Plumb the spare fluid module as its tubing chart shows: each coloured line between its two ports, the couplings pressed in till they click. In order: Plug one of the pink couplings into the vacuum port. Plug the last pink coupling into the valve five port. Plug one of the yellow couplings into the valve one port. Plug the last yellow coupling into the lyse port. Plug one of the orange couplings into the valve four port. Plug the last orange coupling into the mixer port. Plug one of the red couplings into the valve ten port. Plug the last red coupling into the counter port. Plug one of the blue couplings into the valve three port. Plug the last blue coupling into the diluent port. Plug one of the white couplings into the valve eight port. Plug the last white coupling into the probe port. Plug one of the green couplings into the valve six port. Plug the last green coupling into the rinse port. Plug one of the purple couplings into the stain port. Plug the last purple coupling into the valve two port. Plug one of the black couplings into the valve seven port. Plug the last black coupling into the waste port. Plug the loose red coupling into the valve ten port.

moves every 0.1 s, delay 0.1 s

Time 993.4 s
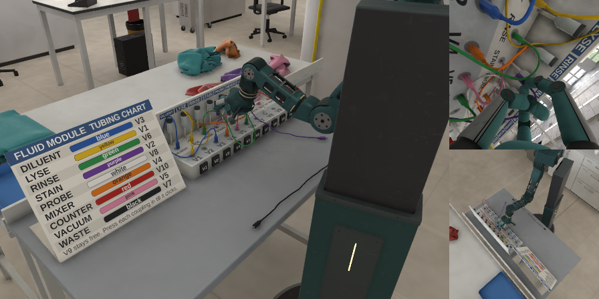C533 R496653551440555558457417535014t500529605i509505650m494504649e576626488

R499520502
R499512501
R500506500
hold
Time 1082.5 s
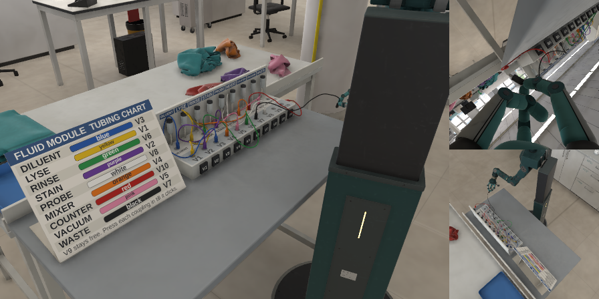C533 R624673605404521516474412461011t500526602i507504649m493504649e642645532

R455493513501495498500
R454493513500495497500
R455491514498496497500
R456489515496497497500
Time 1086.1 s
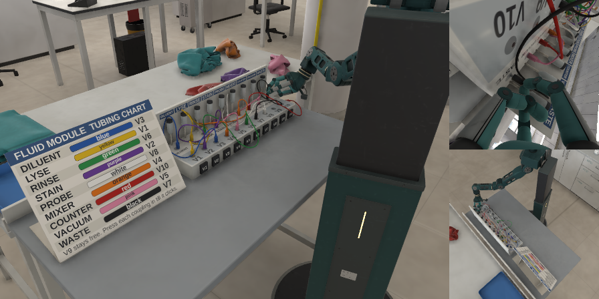C533 R550665618408535483465406498011t500526602i507504649m493504649e609623562

hold
hold
R501506500
R503510500
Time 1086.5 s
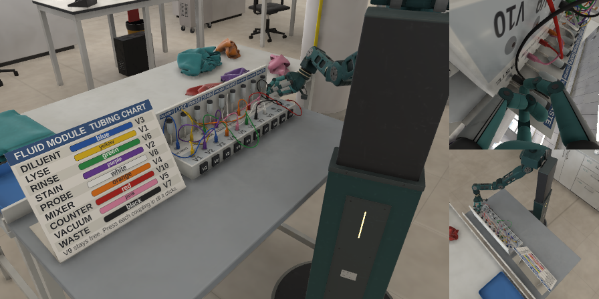C533 R550665618408534483465406498011t500526603i507504649m493504649e609623562

R503513500
R502514500
R501512500
hold
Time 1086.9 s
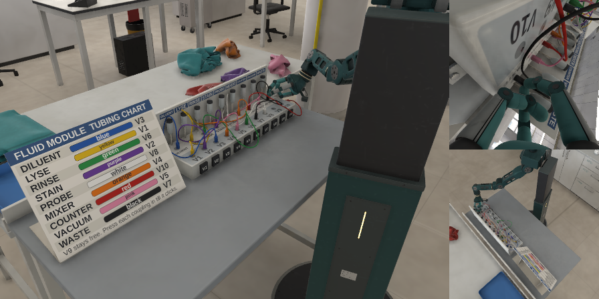C533 R551668618407534483466406497012t500526602i508504650m492504649e609622563

R500506499
R499503499
R499502499
hold
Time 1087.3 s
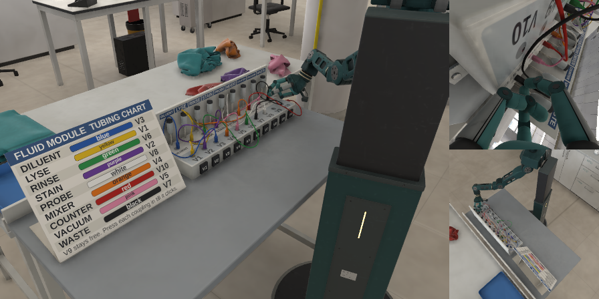C533 R551668618408534483466406498013t500526602i508505650m492504649e609622563

hold
hold
R498500499
R498498499
hold
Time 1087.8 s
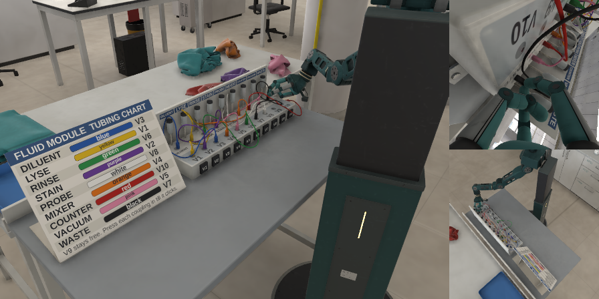C533 R551668618408535483465406498012t500526602i508504650m492504649e609622563

hold
hold
Rt500503502i506503499m495503499
Rt500503503i509505499m491505499
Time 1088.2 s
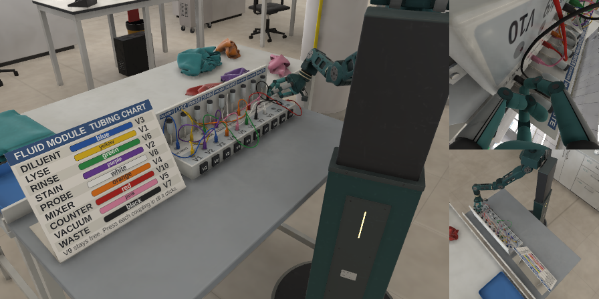C533 R551668618408535483465406498012t500526602i507504649m492504649e609623563

Rt500503504m491505499
Ri510506500m489506500
Ri504502503m496502503
Rt500500499i500500504m500500504
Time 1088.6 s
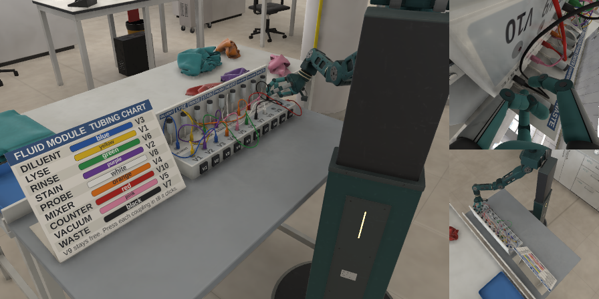C533 R551667618408535483465406498027t500529607i516509648m484509648e609623563

Rt500499498m504498503
Rm503498502
Rt500500499
hold
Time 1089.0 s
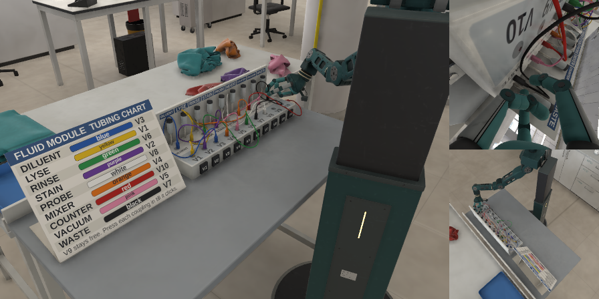C533 R551667618408535483465406498027t500529605i516509652m484509652e609623563

Rt500500501
hold
R502499500
R511495502t500500501
R523489504
R534480506
